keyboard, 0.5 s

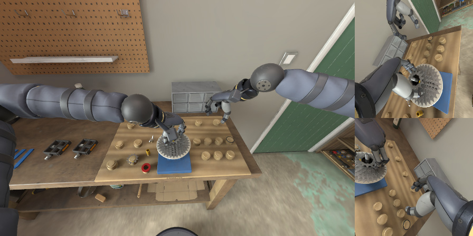R 162 323 382, 0 100 0, -61 0 79, 54, tips 15 12 124, 24 81 126, 6 81 125, -9 40 66, -22 39 59. L -14 365 305, -1 100 5, -70 3 -72, 59, tips 15 -9 124, 23 -83 125, 6 -84 125, -10 -41 63, -21 -40 57. Base. Camera 543, 0 66 75, 100 0 0

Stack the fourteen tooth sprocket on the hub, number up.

R> d72 f80 w15 i1 e3 L> f6 x15
